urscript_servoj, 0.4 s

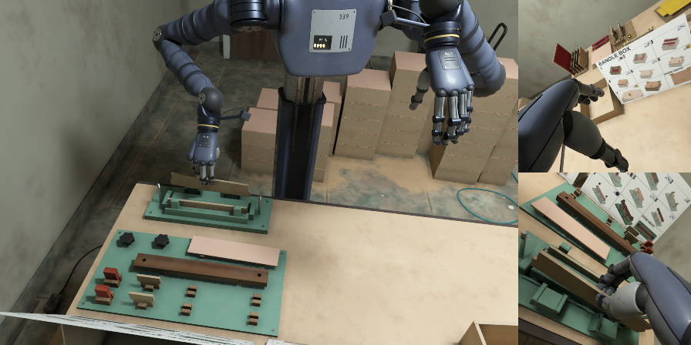R joints -54 44 13 138 5 -54 54, 289 -355 101, 5 0 -100, 96 -28 5, 0, tips 15 41 122, 22 56 124, 5 55 124, -10 43 56, -22 42 51. L joints 78 14 -45 97 41 -115 51, 576 61 463, 0 0 -100, -100 0 0, 96, tips 15 12 123, 21 -106 124, 4 -106 125, -13 -107 122, -28 -104 102. Torso joints 793. Base. Camera 1207 -367 902, -75 13 -65, 14 99 3
servoj([-0.9356, 0.7730, 0.2192, 2.4168, 0.0875, -0.9352, 0.9396]) # right
rq_move(255) # right
set_thumb([0.015, 0.041, 0.122]) # right
set_index([0.022, 0.056, 0.124]) # right
set_middle([0.005, 0.055, 0.124]) # right
set_ring([-0.010, 0.043, 0.056]) # right
set_little([-0.022, 0.042, 0.051]) # right
servoj([1.3585, 0.2474, -0.7801, 1.6911, 0.7106, -2.0055, 0.8928]) # left
rq_move(0) # left
set_thumb([0.015, 0.012, 0.123]) # left
set_index([0.021, -0.106, 0.124]) # left
set_middle([0.004, -0.106, 0.125]) # left
set_ring([-0.013, -0.107, 0.122]) # left
set_little([-0.028, -0.104, 0.102]) # left
set_torso([0.793])
set_base([0.000, 0.000, 0.0000])

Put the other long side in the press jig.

servoj([-0.9722, 0.7728, 0.2194, 2.3943, 0.0490, -0.8245, 0.9294]) # right
set_thumb([0.017, 0.061, 0.113]) # right
set_index([0.021, 0.044, 0.119]) # right
set_middle([0.005, 0.045, 0.119]) # right
set_ring([-0.010, 0.042, 0.056]) # right
set_little([-0.021, 0.042, 0.051]) # right
servoj([1.3564, 0.2482, -0.7808, 1.6922, 0.7099, -2.0041, 0.8932]) # left
set_torso([0.794])
set_base([0.000, 0.000, 0.0004])
